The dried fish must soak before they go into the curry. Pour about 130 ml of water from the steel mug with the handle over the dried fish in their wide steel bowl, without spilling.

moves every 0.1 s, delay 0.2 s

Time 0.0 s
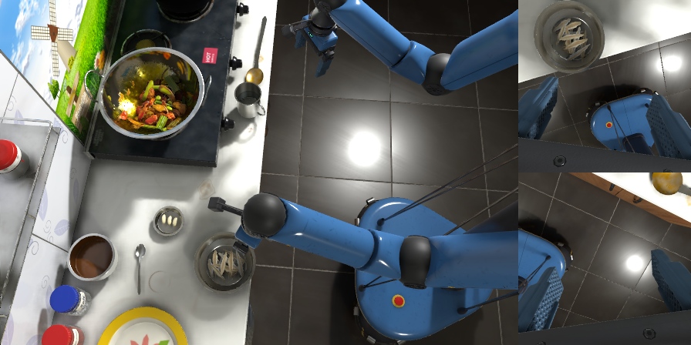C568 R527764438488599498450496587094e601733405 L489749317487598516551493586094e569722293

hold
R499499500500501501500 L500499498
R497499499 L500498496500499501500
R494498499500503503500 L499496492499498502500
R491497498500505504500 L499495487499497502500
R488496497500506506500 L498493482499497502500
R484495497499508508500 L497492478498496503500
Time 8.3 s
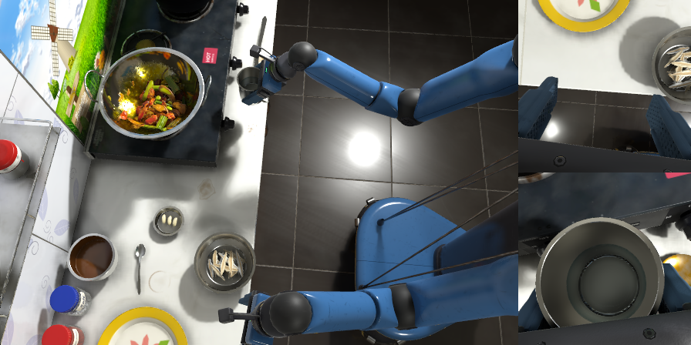C568 R483793433436577507512501599080e594767403 L483766265457590495517514597094e572761276

R500498496500499501500
R500497490500497501500
R499496484500496500500
R498495479500494500500
R497494472500492500500
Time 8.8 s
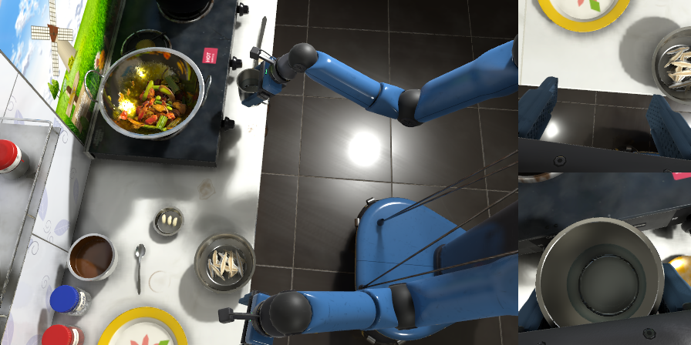C568 R483792431436576505509501600080e594768403 L483766265457590495517514597094e572761276

R496494466500491500500
R495493459500489500500
R495493453500487500500
R495494450500486500500
R495495448500485500500
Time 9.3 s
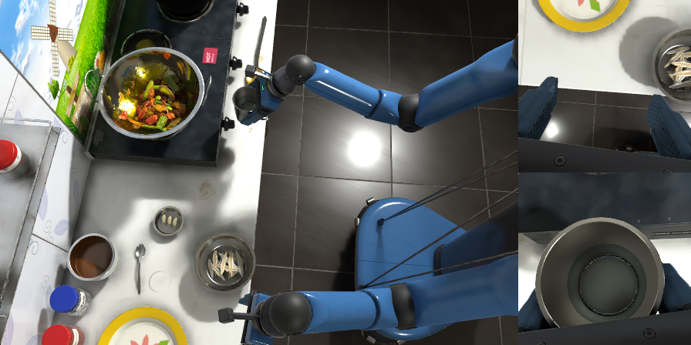C568 R481790412436577494492500600080e593768399 L483766265457590495517514597094e572761276

R495495447500485500500
R495497447500485500500
R495498447499485500500
R495498447499485500500
R494499448500485501500
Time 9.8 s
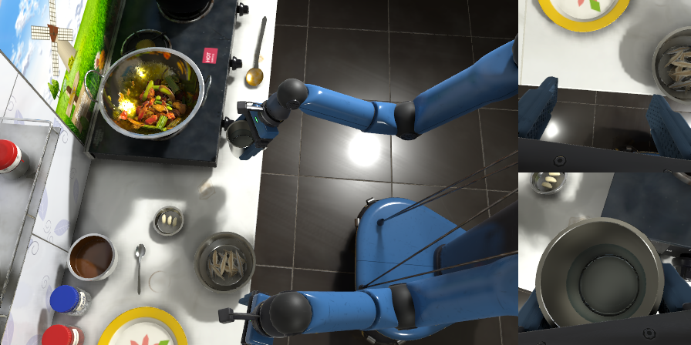C568 R478788383440577477464500593080e590766393 L483766265457590495517514597094e572761276

R493500449502485501500
R490501449503485502500
R489502450503486502500
R488503451504486503500
R485503453505486504500
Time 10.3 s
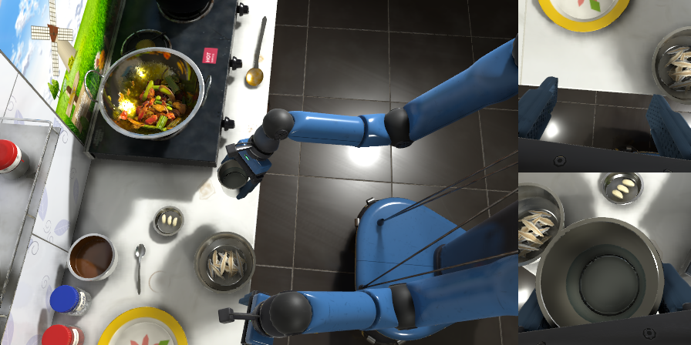C568 R473789354448577463439497579080e582762385 L483766265457590495517514597094e572761276

R484504455506486504500
R483505458507487505500
R484504463507489505500
R487503469506491504500
R489502475504492503500
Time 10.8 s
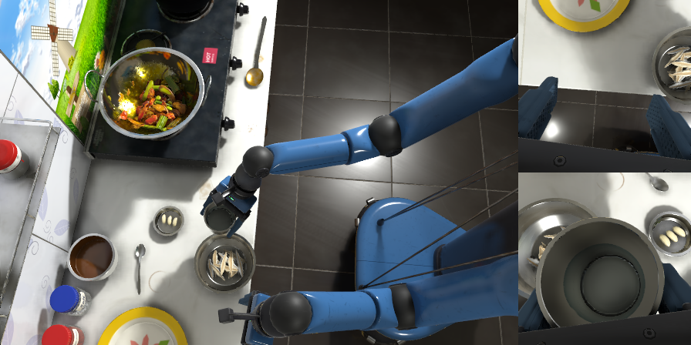C568 R464792329453578459421484560080e571751374 L483766265457590495517514597094e572761276

R491502481503494503500
R494501487503496502500
R496500492502497501500
R498498496
hold
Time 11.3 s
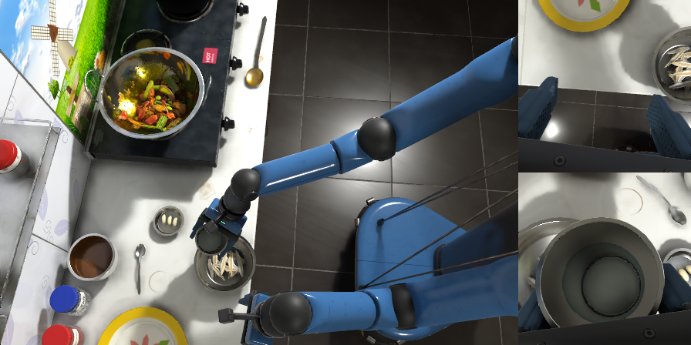C568 R459794317454579459416476548080e562739366 L483766265457590495517514597094e572761276

hold
hold
hold
R499498502502500502500
R497498503503500504500
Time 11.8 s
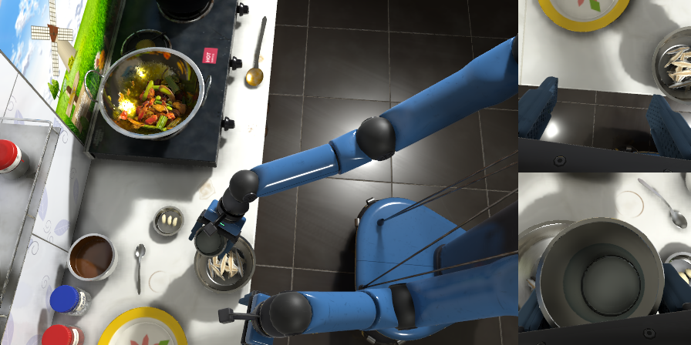C568 R459794316454579459415476548080e561738366 L483766265457590495517514597094e572761276

R496497504506500506500
R496496505508500508500
R496496505510500510500
R495497506512500511500
R495496505512501512500
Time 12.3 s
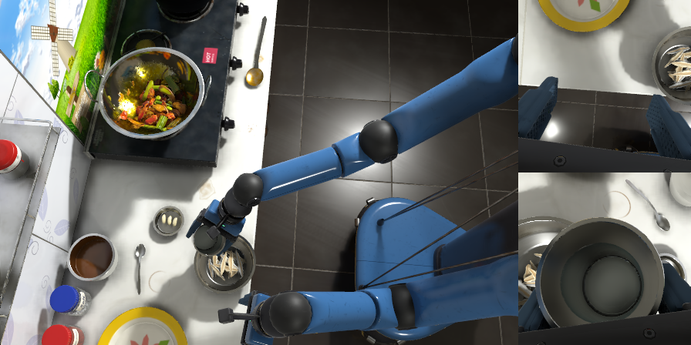C568 R457793318446577467419462544080e563740365 L483766265457590495517514597094e572761276

R496496505512501512500
R497497504512500512500
R499498502512500512500
R499498502512500512500
R500498501512500511500
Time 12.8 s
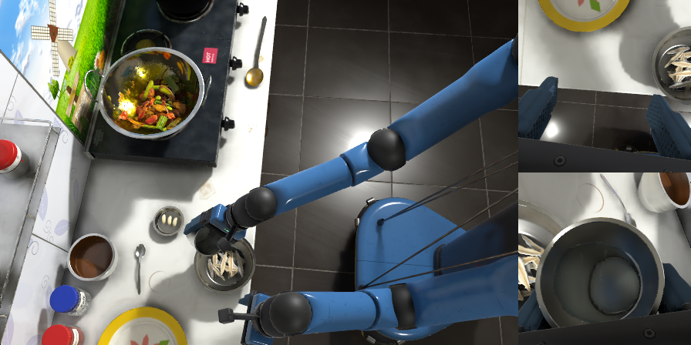C568 R454792321430569484430436532080e568745362 L483766265457590495517514597094e572761276

R500499500510500510500
R501499499508500508500
R501499500506500506500
R501499501504500504500
R501500500503500503500
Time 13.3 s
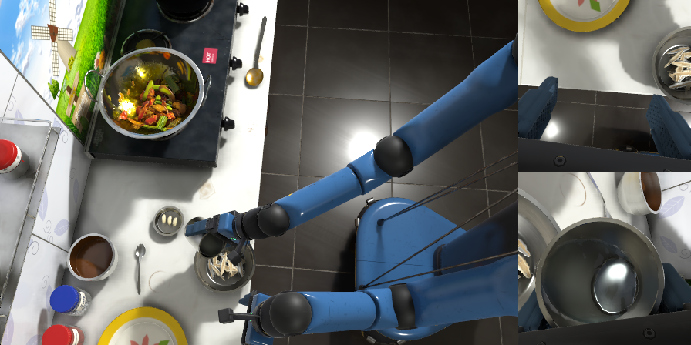C568 R454792321418557496444420519080e573748359 L483766265457590495517514597094e572761276

R501499500503500503500
R501499500503500504500
R501499500503500503500
R501499500503500503500
R500499499503500503500
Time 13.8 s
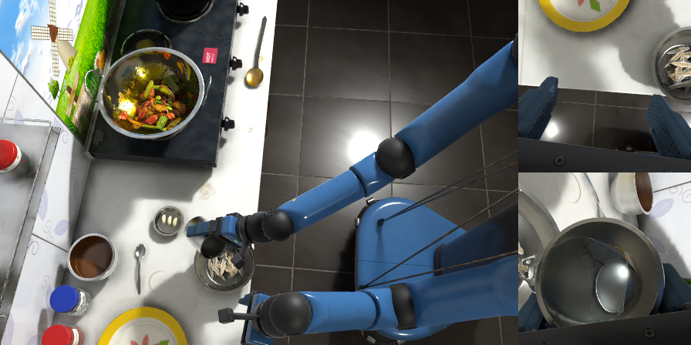C568 R454793321414551499449415513080e574749359 L483766265457590495517514597094e572761276

R501500500503500503500
R501499500503500503500
R501500500503500503500
R501500500503500503500
R501500499503500503500
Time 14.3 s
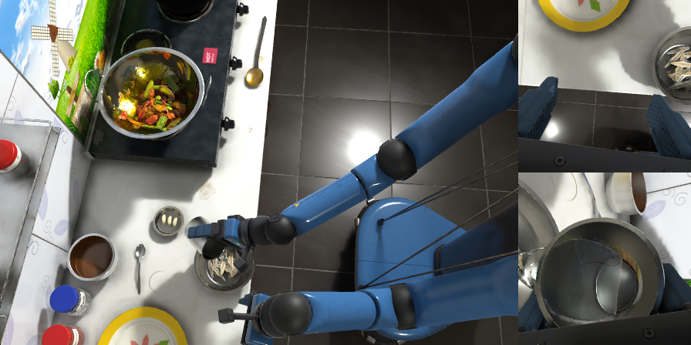C568 R454793321412547502454412508080e575749358 L483766265457590495517514597094e572761276

R501501499503500503500
R501500499503500503500
R501499500503500503500
R501498500503500503500
R501498500503500503500
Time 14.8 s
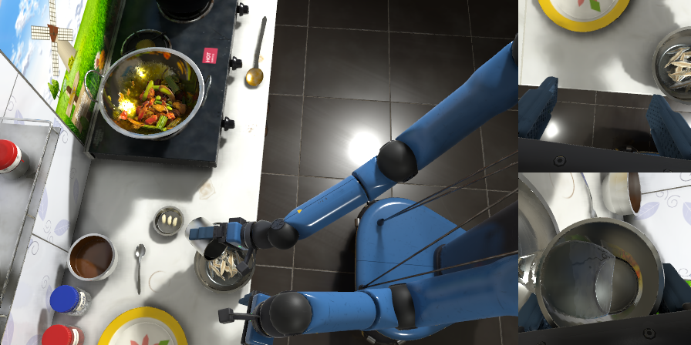C568 R454793321409541505459409503080e575749356 L483766265457590495517514597094e572761276

R501498500503500503500
R501498500503500503500
R501499500502500503500
R501499500501500502500
R501499500501500501500
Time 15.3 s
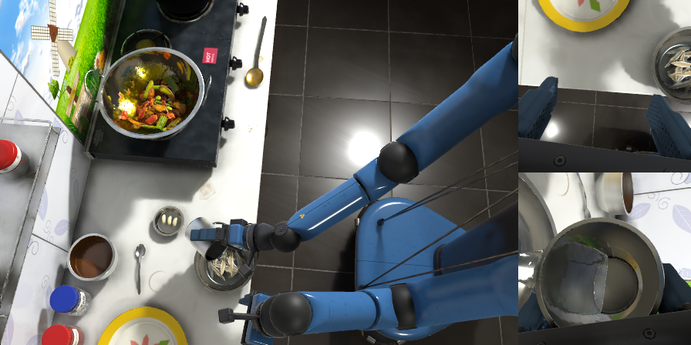C568 R454793321407536507464407498080e575748356 L483766265457590495517514597094e572761276

hold
hold
R500500500499500499500
R499500500497500496500
R499500501494500494500
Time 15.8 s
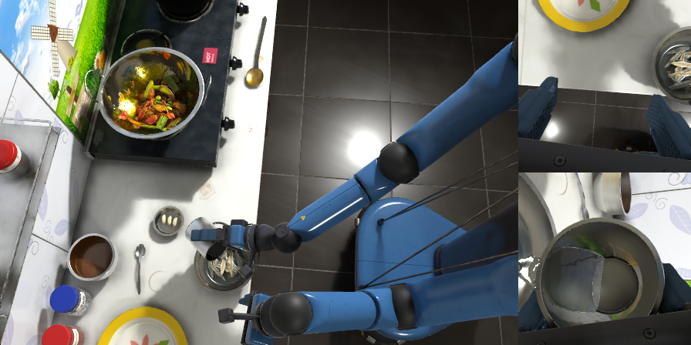C568 R455793321407535507465406497079e575748355 L483766265457590495517514597094e572761276

R499499502491500492500
R500497502490500490500
R500496501488500489500
R500497501487500488500
R500498500488500488500
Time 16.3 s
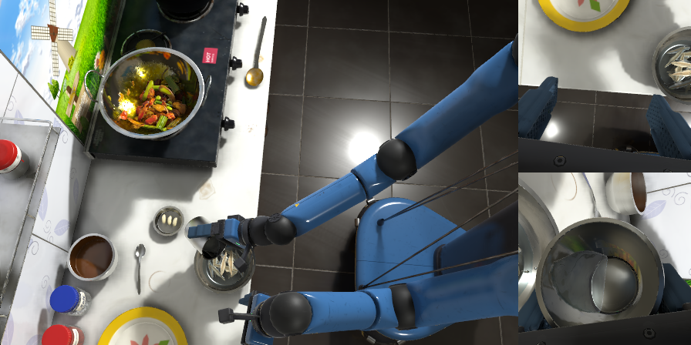C568 R454793321413549501451413511079e575749358 L483766265457590495518514597094e572761276

R500498499488500488500
R501499499487500488500
R502499499487500488500
R502500498487500488500
R503500497487500487500
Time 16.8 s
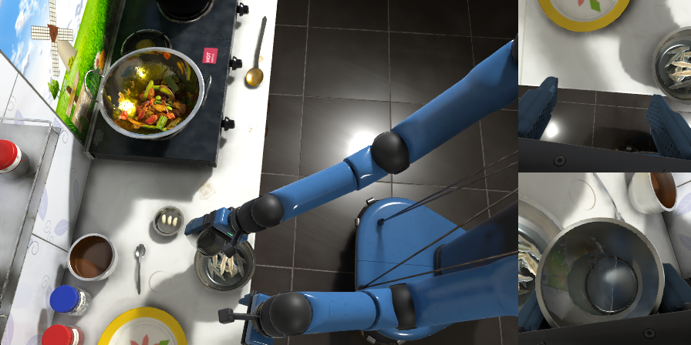C568 R454792321427567487433432530079e571747361 L483766265457590495517514597094e572761276

R503501498488500487500
R503501497488499488500
R504502497488500489500
R504502497489500489500
R504501497491500491500
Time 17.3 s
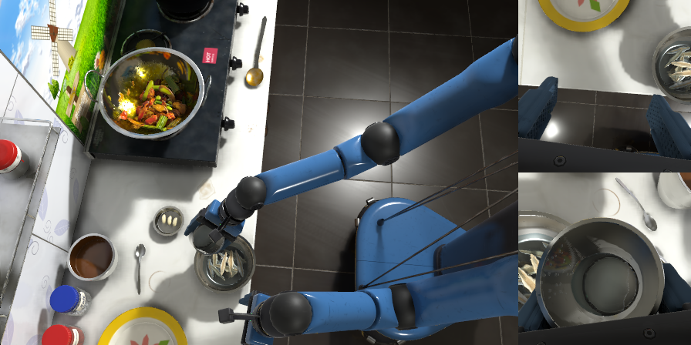C568 R455793319444577469420459543079e564741364 L483766265457590495517514597094e572761276

R503501498493500494500
R502501498496500497500
R501499499498500498500
R501499500
hold
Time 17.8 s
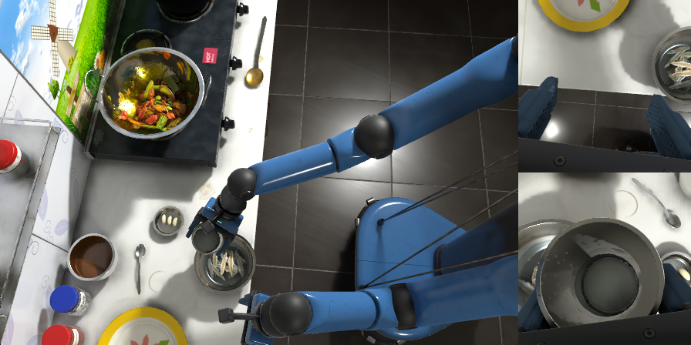C568 R457794318454579459416475548079e560736366 L483766265457590495517514597094e572761276

hold
hold
hold
hold
R502498504499501500500
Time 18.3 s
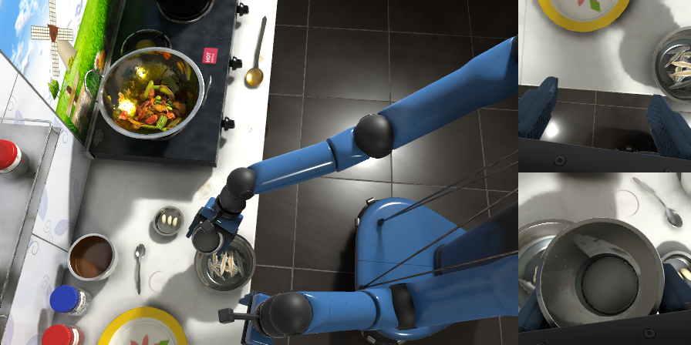C568 R457794318454579459416476548079e559735366 L483766265457590495517514597094e572761276

R505497509498503499500
R508497516497505498500
R511495522496506498500
R514494529495508497500
R517493535494511496500
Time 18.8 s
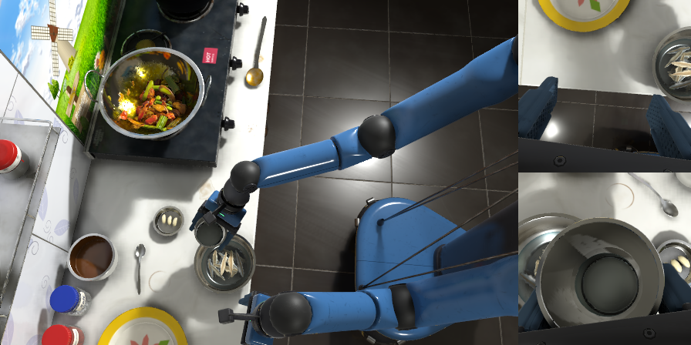C568 R459793323453578459418479553079e563741369 L483766265457590495518514597094e572761276

R519493540493513495500
R520493544493513495500
R518493546493513496500
R516494548494514497500
R514496549496515497500
